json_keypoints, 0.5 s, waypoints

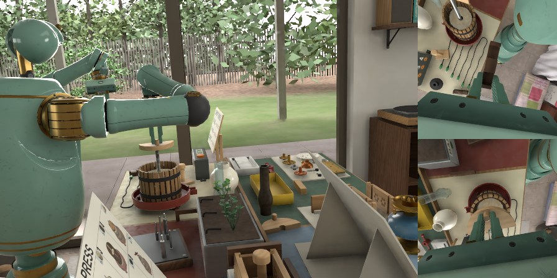R 415 -126 1052, 0 0 -100, -83 56 0, 14. L 418 193 1139, -18 -29 -94, -85 53 0, 21. Base. Camera -366 -1143 1332, 70 68 -22, 69 -72 -7
{"right": {"points": [415.1, -125.4, 1172.3, 428.8, -135.0, 1052.2, 400.9, -116.3, 1052.3]}, "left": {"points": [438.9, 227.9, 1251.5, 400.3, 203.7, 1138.6, 435.2, 182.2, 1138.7]}, "base": [0.0, 0.0, 0.000]}

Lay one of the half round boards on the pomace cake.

{"right": {"points": [414.5, -124.8, 1104.3, 422.5, -130.8, 984.3, 405.8, -119.7, 984.3]}, "left": {"points": [438.9, 227.9, 1251.5, 409.1, 198.4, 1138.6, 426.5, 187.7, 1138.6]}, "base": [0.0, 0.1, 0.000]}
